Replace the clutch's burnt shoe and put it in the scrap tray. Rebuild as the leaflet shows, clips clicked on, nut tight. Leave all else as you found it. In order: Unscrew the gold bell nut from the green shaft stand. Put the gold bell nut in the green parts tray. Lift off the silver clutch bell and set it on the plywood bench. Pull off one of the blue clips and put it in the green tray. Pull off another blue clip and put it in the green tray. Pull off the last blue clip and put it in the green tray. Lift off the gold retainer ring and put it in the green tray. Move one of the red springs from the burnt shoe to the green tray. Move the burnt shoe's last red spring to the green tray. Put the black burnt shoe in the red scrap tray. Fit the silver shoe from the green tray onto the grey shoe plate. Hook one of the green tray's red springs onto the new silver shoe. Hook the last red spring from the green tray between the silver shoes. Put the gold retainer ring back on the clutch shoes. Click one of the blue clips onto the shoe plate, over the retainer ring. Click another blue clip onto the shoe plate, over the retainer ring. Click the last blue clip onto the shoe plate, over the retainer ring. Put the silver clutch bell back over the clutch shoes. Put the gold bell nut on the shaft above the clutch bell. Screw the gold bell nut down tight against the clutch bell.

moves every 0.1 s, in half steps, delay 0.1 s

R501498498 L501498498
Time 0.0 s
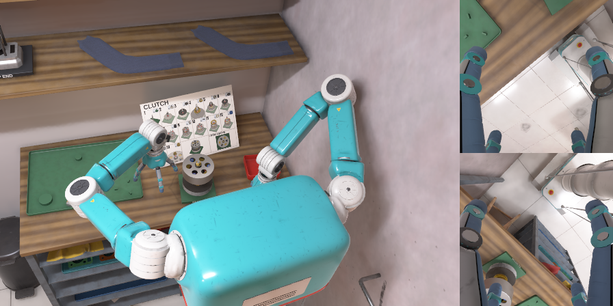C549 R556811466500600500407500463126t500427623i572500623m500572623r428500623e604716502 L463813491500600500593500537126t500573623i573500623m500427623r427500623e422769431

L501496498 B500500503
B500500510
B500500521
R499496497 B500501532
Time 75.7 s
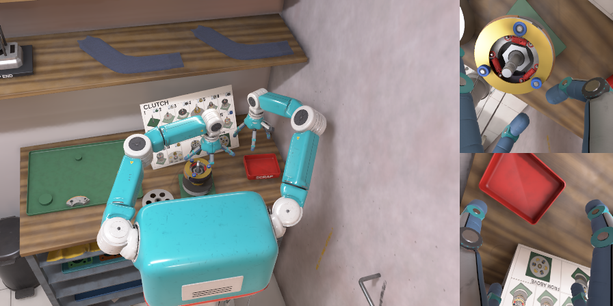C549 R556842571500600500400500498126t500427623i572500623m500572623r428500623e592761514 L511839534500600500482500598029t500522611i595500610m500480611r403500608e449792497

L502534497
L502546497
L500548496
L501536498i503500497
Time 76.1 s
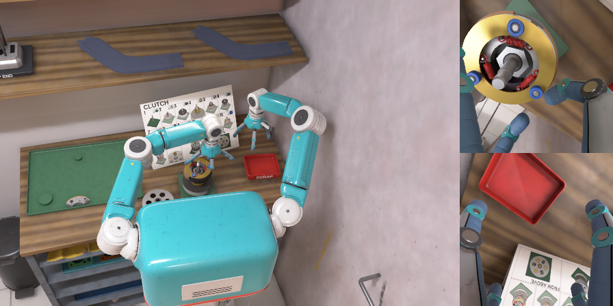C549 R556842571500600500400500498126t500427623i572500623m500572623r428500623e592761514 L511847534500600500482500598027t500520611i594500610m500480611r403500608e449796498

L501526498
L501518498
L499514497
hold
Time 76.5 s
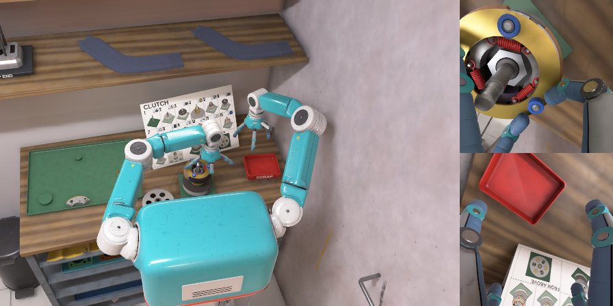C549 R556842571500600500400500498126t500427623i572500623m500572623r428500623e592761514 L511853534500600500482500598027t500520611i594500610m500480611r403500608e448800498

hold
hold
Lt500495500i502500498m500505500
hold
hold
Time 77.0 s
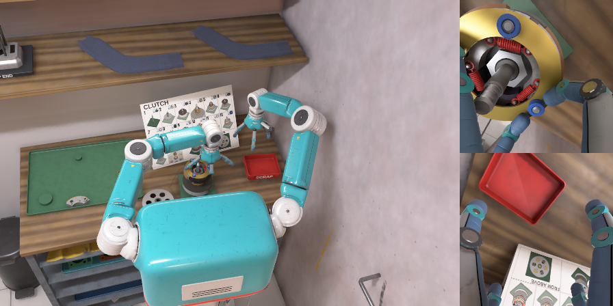C549 R556842571500600500400500498126t500427623i572500623m500572623r428500623e592761514 L511854534500600500482500598022t500518611i594500610m500482611r403500608e448800498

Lt500496500m500504500
Lm500504501
Lt500501501m500504501
Lt500501500m500500501
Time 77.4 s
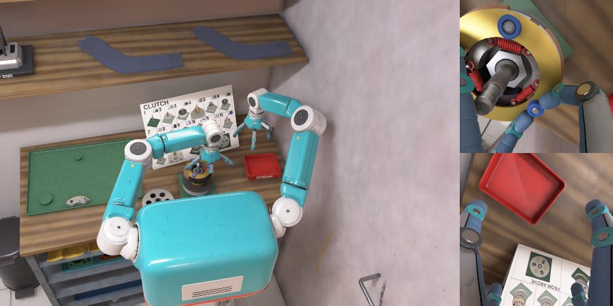C549 R556842571500600500400500498126t500427623i572500623m500572623r428500623e592761514 L511854534500600500482500598013t500514611i594500610m500487611r403500608e448800498

Lt500493495i501500499m500510493r503500502
Lt500485488i498500501m500519482r505500504
Lt500481483i496500503m500525474r505500504
Lt500482485i494500505m500525476r505500504
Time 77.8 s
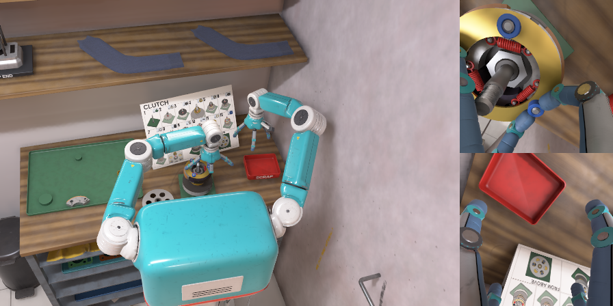C549 R556842571500600500400500498126t500427623i572500623m500572623r428500623e592761514 L511854534500600500482500598011t500513610i593500611m500488610r407500610e448800498

L501496498t500481485i494500505m500525475r505500504
L501494498i494500505r505500504
L501492498t500482484m500526474r506500504
L501490498i494500504m500526473r506500504
